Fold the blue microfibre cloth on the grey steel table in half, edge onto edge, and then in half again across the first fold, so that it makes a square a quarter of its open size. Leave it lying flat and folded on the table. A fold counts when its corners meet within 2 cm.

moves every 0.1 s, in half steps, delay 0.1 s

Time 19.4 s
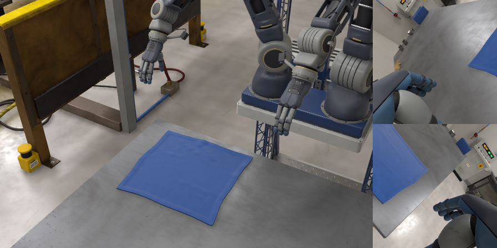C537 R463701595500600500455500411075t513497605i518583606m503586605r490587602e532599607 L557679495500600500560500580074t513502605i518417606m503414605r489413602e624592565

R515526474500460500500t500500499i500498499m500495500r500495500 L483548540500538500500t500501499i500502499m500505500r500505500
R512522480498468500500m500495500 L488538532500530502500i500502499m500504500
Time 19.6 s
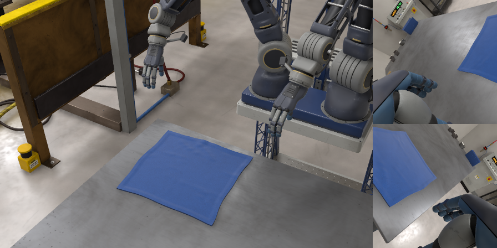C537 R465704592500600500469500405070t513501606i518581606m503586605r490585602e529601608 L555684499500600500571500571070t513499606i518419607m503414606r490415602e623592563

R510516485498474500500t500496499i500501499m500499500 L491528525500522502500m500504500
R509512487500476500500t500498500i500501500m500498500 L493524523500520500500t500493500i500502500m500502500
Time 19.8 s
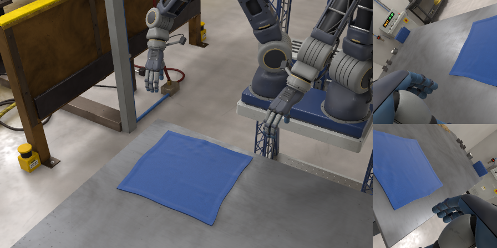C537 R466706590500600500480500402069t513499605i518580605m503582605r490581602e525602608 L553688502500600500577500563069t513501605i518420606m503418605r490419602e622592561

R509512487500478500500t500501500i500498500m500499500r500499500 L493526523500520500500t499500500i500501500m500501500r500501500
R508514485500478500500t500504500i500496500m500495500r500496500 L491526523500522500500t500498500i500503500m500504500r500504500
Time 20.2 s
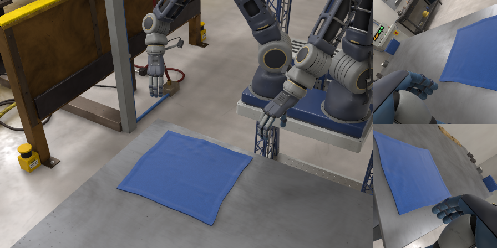C537 R468709586500600500498500400066t513501605i518578605m503579605r490579602e522604608 L551694507500600500586500551064t513498605i518423605m503421606r490421602e618592559

R510516485500474500500t500506500i500495500m500498500r500496500 L489528525498524500500t500496500i500503500m500502500r500504500
R512522478500466500500t500499500i500499500m500499500r500499500 L486538534500532500500t500503500i500499500m500501500r500501500e454506489
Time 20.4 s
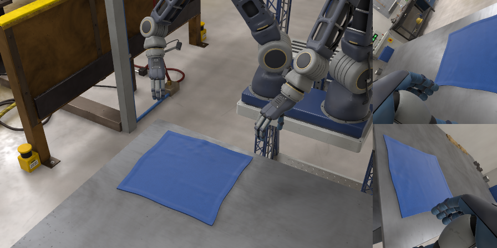C537 R468711585500600500508500400055t513508605i518574606m503578605r490577602e519606607 L550698509500600500590500543053t513490605i518427606m504422606r490423602e615593558

R515528472500456500500t500503500i500499500m500498500r500494500 L481550543500540502500t500499499i500499499m500501499r500505500e436512485
R518534468500448500500t501515498i500493500m500494500 L477558547498546502500t501486498i500506500m500504499
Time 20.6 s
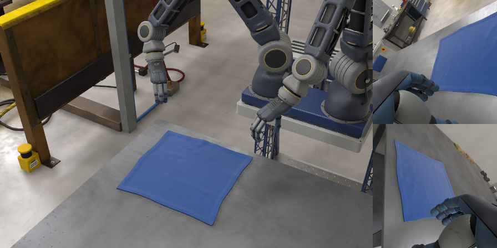C537 R470714582500600500522500402056t513507605i518574606m503577605r490575602e517607607 L548702513501600501595499531057t513493605i518425606m504423606r490424602e611593557

R518534466500448500500t500502500i500496500m500493500r500495500 L480560549498546502500t500498500i500505500m500507500r500505500
R518534466500448500500t499500500i500496500r500495500 L480560551500548500500t499499500i500505500m500505500r500505500
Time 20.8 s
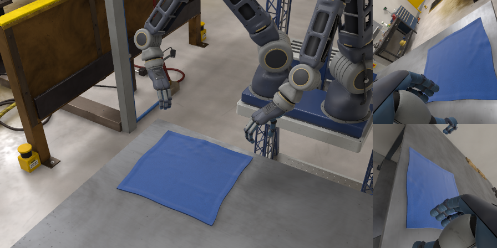C537 R471718578500600500540500408043t513516604i518569606m503573605r490571602e513610605 L545709518500600500599500515045t513485604i518429606m504425605r490428602e603595555

R518532468498448500500t499499500i500495500m500495500r500495500 L480560551500548500500t499500500i500504499m500507500r500505500
R520532467498446500500t500503500m500495500r500495500 L480562549500548500500i500505500m500505500r500505500
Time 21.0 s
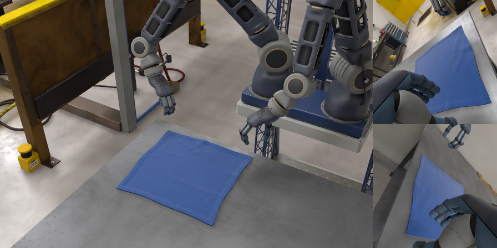C537 R473722575500600500557500418044t513513605i518568606m503570605r490568602e509613603 L543715523500600500600500497044t513487605i518432605m504429605r490431602e595598553

R518534468500448500500t500504500i500495500m500495500r500495500 L478560549500546500500t500497500i500505500m500505500r500505500
R515528472500456500500t500504500i500496500m500495500r500495500 L483550540500538500500t500497500i500505500m500505500r500505500
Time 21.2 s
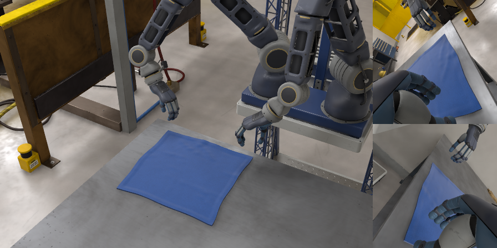C537 R475725571500600500572500431038t513515605i518564606m504567605r490565602e505616600 L540722528500600500598500480039t513485604i518435605m504433605r490434602e586602551

R512520480500468500500m500495500 L488536532502528502500t500497500i500504500m500505500r500504500
R509510489500482500500t501507499i500495499m500498500 L494520519502516502500t500501500i500501500m500502500
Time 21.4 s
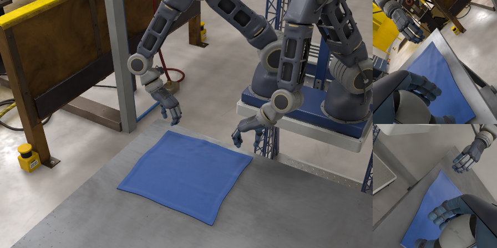C537 R477728568500600500582499443033t513517605i518562606m504564605r490562602e503619597 L538727532500600500594500467034t513484604i518438605m504436605r490437602e579606549

Rt500501500i500499500m500499500 L499506508500506500500t501491498i500505499m500502499
Rt500499500m500498500 Lt500498500i500502500m499500500
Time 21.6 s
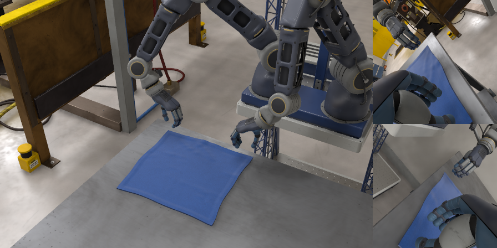C537 R477729567501600500585499447028t513520604i518559605m504562605r490561602e501620596 L538729534500600501593501463032t513483604i518439605m504438605r490438602e576608548

Lt501489498i500506499m500503500
Rm500499500 Lt500503501i500498501m500501501
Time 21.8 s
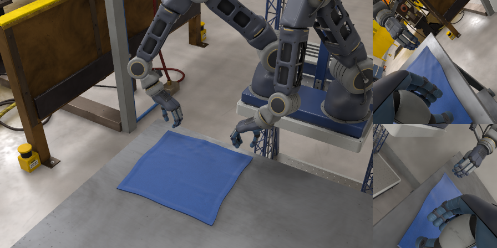C537 R477729567501600500585499447029t513519604i518560606m504561605r490561602e501620596 L538729534500600500593500463027t513479604i518441605m503438605r490439602e576608548

hold
Lt499506501
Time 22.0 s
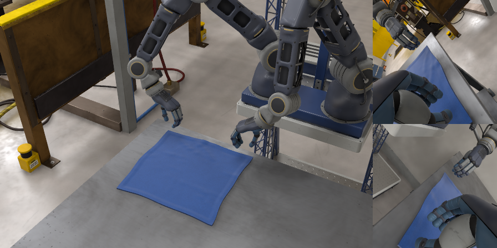C537 R477729567501600500585499447030t513518604i518560606m504561605r490561602e501620596 L538729534500600500593500463025t513478604i518442605m503439605r490439602e576608548

R502496502 Li500499500
hold
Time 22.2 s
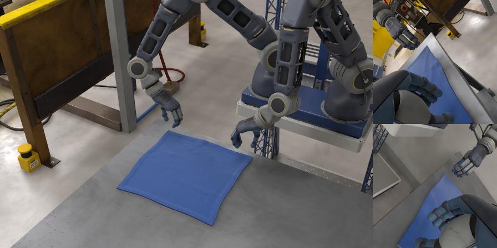C537 R477729567501600500584499447030t513518604i518560606m504561605r490561602e501620596 L538729534500600500593500463029t513481604i518440606m503439605r490439602e576608548

L502496502
hold
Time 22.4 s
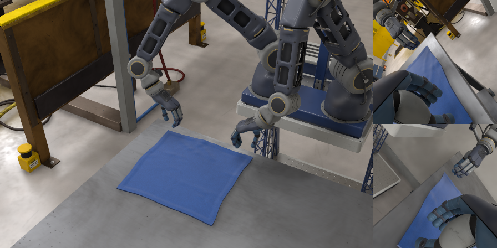C537 R477729567501600500584499446030t513518604i518560606m504561605r490561602e502620596 L538729534500600500593500463030t513482604i518440606m503439605r490439602e576608548

hold
R502518500 L504518500
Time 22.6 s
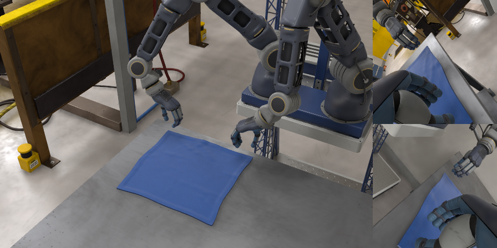C537 R477729567501600500584499446030t513518604i518560606m504561605r490561602e502620596 L538729534500600500593500463030t513482604i518440606m503439605r490439602e576607548

R502538498 L506538501500502500500
R502550498 L506552501
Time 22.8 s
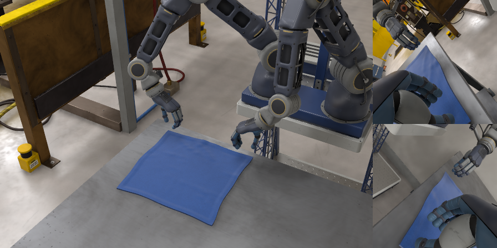C537 R477732567501600500584499446030t513518604i518560606m504561605r490561602e501621596 L538732534500600500593500463030t513482604i518440606m503439605r490439602e575608548

R502550500 L504552502
R502538502 L504540500
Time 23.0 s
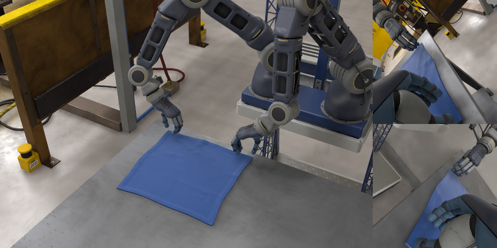C537 R477737567501600500585499447030t513518604i518560606m504561605r490561602e498624595 L539737534500600500593500462030t513482604i518440606m503439605r490439602e570613546

R502522502 L502522500
R502508502 L502508502
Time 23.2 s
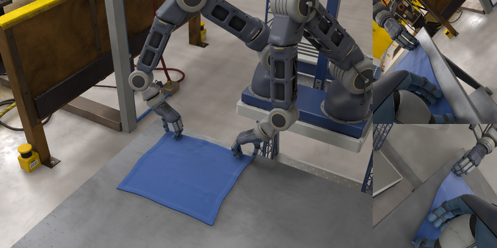C537 R477741567501600500584499447030t513518604i518560606m504561605r490561602e495627595 L539741534500600500593500462030t513482604i518440606m503439605r490439602e565617544

L502504502
Ri500501500
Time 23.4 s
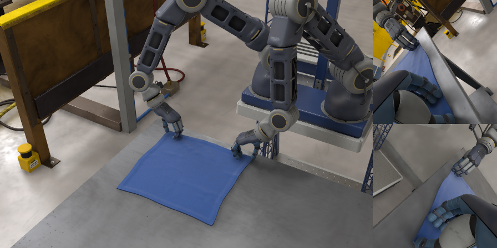C537 R477741567501600500584499447030t513518604i517560606m504560605r490561602e495628595 L539741534499600500593501462029t512482604i518440605m503440605r490439602e565617544

Li500499500
Ri500499500r500496500 Lt500499500i501500500r500505500
R504502500t500504500i500497500m500499500r500493500 L500502502t500495499i500503499m500501500r500507500
R506502499t501509499i500494499m500498500 L498502502t501491498i500505499m500502500
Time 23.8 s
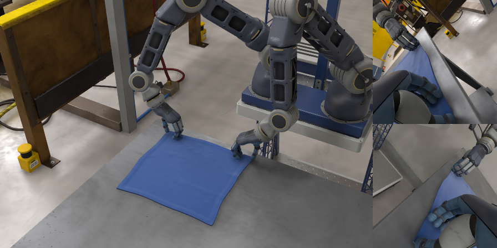C537 R477741567501600500584499446030t513518604i517560605m504561605r490560602e495628595 L538741534499600500592501462029t512482604i518440605m503440605r490440602e565618544

R506502499t501512497i500493498m500497499 L498502504t501489498i499506499m500502500
R506502499t501510498i500493499m500497500r500497500 L498502504
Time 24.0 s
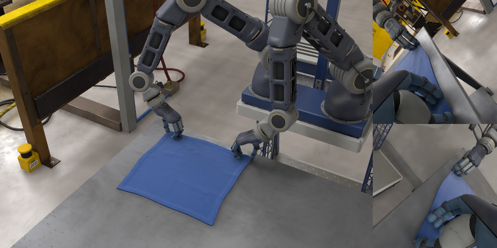C537 R478741567501600500584499446025t513521604i517558605m504559605r490555602e495628595 L538742534499600500592501462023t513478604i518443605m504442604r490445602e564618544

R506500497m500497500 L498502504t500494499i500504499m500501500r500501500
R506500497r500498500 L498502504t500496499i500504499m500501500r500502500
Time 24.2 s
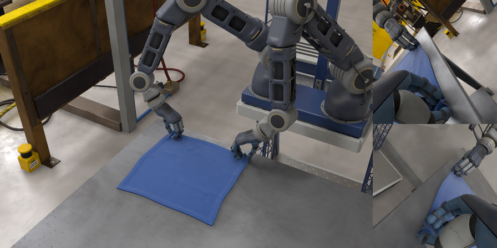C537 R478742566501600500584499446014t513529602i517554604m504557604r490554602e495628595 L538742534500600500593501462015t513472603i517445604m504443604r490445602e564618545

R506500499t500503499i500496499m500498500r500497500 L496502502t500497499i500504499m500501500r500502500
R506500499t500504499i500496499m500498500 L496500504i500504500m500501501r500502500
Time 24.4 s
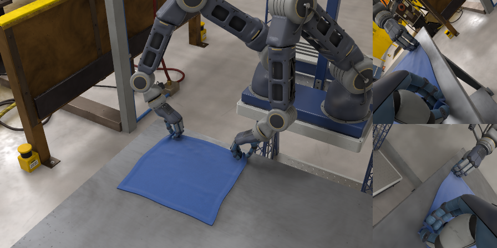C537 R479742566501600500584499447010t514530602i518552604m504555604r490553602e495627595 L537742535500600500593500462011t513469602i517447604m504445604r490446602e564618545

R508500499r500498500 L496500504t500498500
R508500499 Lm500500501r500501500
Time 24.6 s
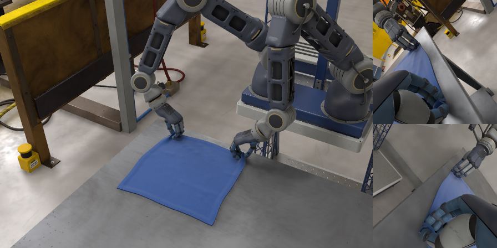C537 R479742566501600500584499446007t513532602i518551604m504553604r490551602e495627595 L536742535500600500593500462008t513468602i517449604m504446603r490448602e564618545

Rt500502500i500497500m500499501r500498500 Lt500497500i500502500m500500501r500502500
R502496500t500503500 L500498502i500502500m500501501r500502500
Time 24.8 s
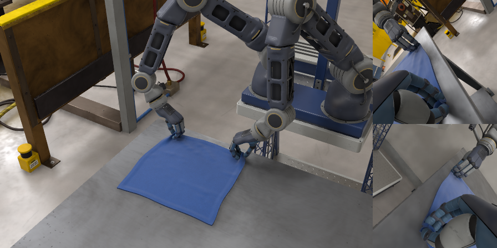C537 R480742565501600500584499446006t513533602i518550604m504552604r490550602e496627595 L536742535500600500593500462007t513468602i517450604m504447604r490449602e564618545

R500480496i500497499m500499500 L498480498t500496499i500503499r500502500
R497460490t501504499i500496499m500498500r500498500 L497460492m500501500r500502500
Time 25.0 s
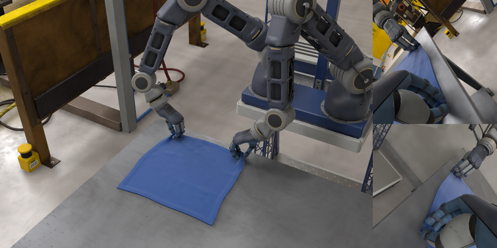C537 R480741565501600500584499446005t513533602i518549604m504551604r490549602e496627595 L536742535500600500593500462006t513467602i517450604m504448604r490450602e564618545

R492440481t501504499i500495499r500498500e528468485 L492440481t500496499i500503500m500502500r500502500
R487434473 L487436473i500503500
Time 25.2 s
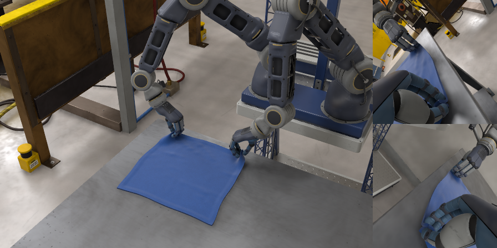C537 R479738564501600500584499446004t513533602i518549604m504551604r490548602e498625594 L535738534500600500593500462004t513467602i517451604m504448604r490451602e567615546

R492456481t500505499m500498500r500498500 L491456479t500496499i500504499r500502500
Ri499495498 Lt500495499i500505499m500502500
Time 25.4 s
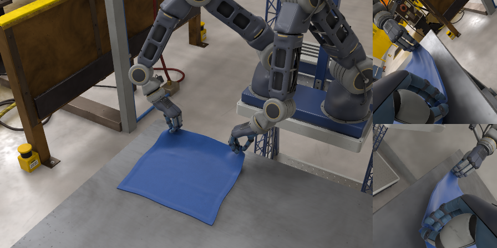C537 R478731561500600500584500447004t513533603i518549605m504550605r490547602e501621592 L534731531500600500593500462004t513466602i518451605m504449604r490452602e573610547

R500496500t500506498m500498499 Lr500502500
Ri499494498m500498499r500499500 L500498502m500502499
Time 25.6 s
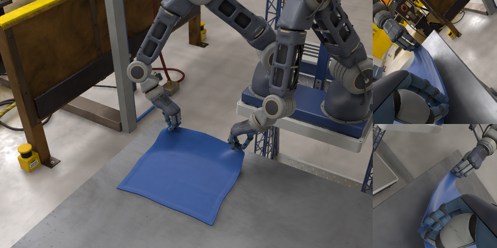C537 R477729560501600500584499446003t513534603i518549605m504549605r490546602e502621592 L533729530500600500593500462003t513466603i518451605m504450605r490453602e574609547

R502498502 Lt500494498i499506498m500502499r500502500
Rt501506498 L502498502m500502499
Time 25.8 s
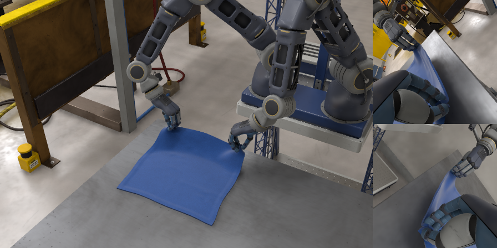C537 R477729560501600500585499447003t513534603i517549605m504549605r490545602e502621592 L533729530500600500593500462002t513466603i518452605m504451604r490454602e574609547

hold
hold
R492478483502508500500 L492478483502490500500
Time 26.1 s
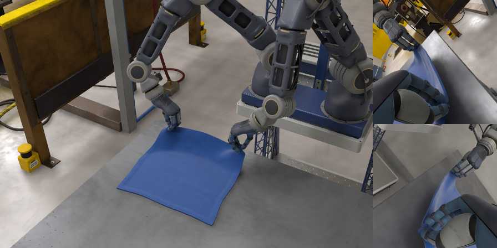C537 R477729560501600500584499447003t513534603i517549605m504549604r490545602e502620592 L533729530500600500593500462002t513466603i517452605m504451604r490455602e575609547

R481458462506518499500 L481458462504482498500
R473448445508524497500 L475446445505474495500
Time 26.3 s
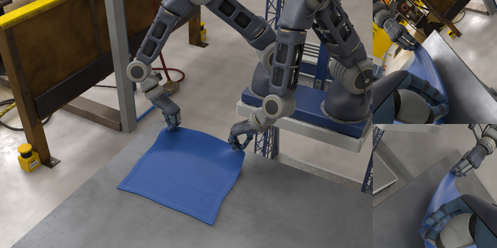C537 R477727559501600500583500445003t513534603i517549605m504549605r490545602e502620592 L533727529500600501593500465002t513466603i517452605m504451604r490455602e576608547

R468448437508530497500 L470448435507470495500
R466452432508532497500 L467454429507468495500e502500500
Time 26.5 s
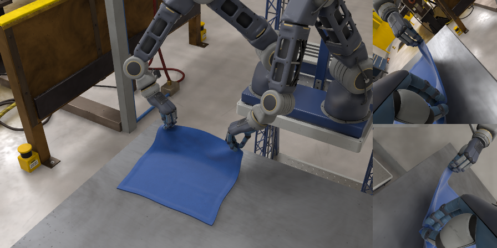C537 R474722554502600503578501438003t513534603i517549605m504549605r490545602e504619589 L530722523502600503596499473002t513466603i517452605m504451604r490455602e579606547

R465460430510534499500 L467462429507466493500
R466474432510534499500 L468472431507466493500
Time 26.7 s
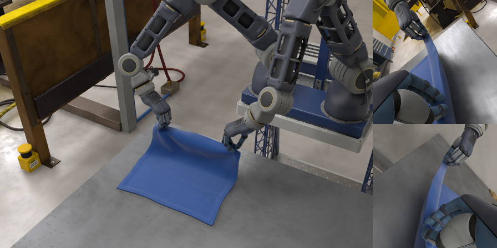C537 R470717546503600506570502429003t512534603i517548605m504549605r490545602e505619586 L527717516503600506599498485002t512466603i517452605m504451604r490455602e579606547

R464484432510532499500m500498499 L467482429507468493500
R463500430510532499500 L467498427507468491500
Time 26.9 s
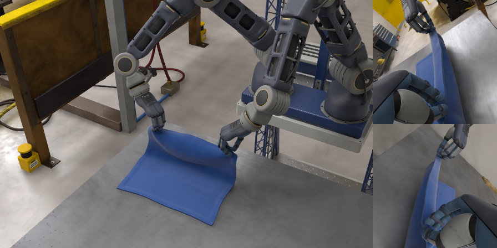C537 R466714539505599510561505421002t512534603i517548605m504549605r490545602e505620582 L523714508505599510600495497002t512466603i517452605m504451604r490455602e578607546

R463514428510532501500 L467514427505466491500
R463528428510534501500 L467530425505466491500e443550477
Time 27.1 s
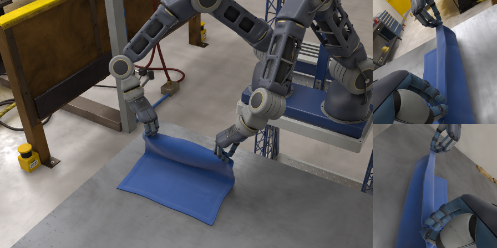C537 R462714531507599513551508414003t512534603i517548605m504550605r490545602e504622578 L519713500507599513599492508002t512466603i517452605m504450605r490455602e574610544

R463540428510532503500 L467540425505468491500e438562473
R463552430510530503500 L467550427505470491500
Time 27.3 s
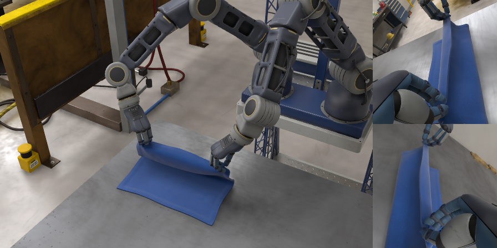C537 R458716523509598516540511409002t511534603i517548605m504550605r490545602e502627572 L516717492508598516597488520002t512466603i517452605m504450605r490455602e568615541

R466556432510528503500 L469556429503472492500
R471554443508524503500 L473556441503476494500
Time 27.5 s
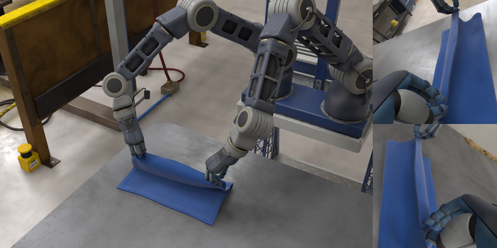C537 R455722515510598519530515406002t511534603i517548605m504550605r490545602e500633566 L512722485510598519594484531002t511466603i517452605m504450605r490455602e562623538

R479550456506516503500 L480552454501482494500
R485542472504510502500r500499500 L488542469500488496500
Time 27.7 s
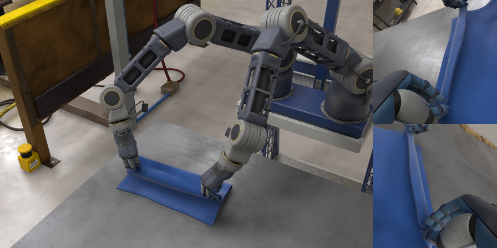C537 R451728509512597521521519404002t511534603i517548605m504550605r490545602e498640561 L509728478511597522590481539002t511466603i517452605m504450605r490455602e557630534

R490530481502508502500 L493530479500494498500
R495514493 L497516490500496500500
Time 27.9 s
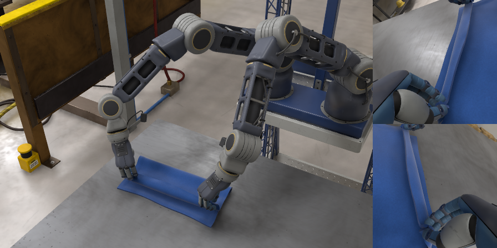C537 R450733505512597523517521404002t511534603i517548605m504550605r490544602e497645558 L507733474512597523588479543002t511466603i517453605m504450605r490455602e555635532

Lm500503499
R500498502
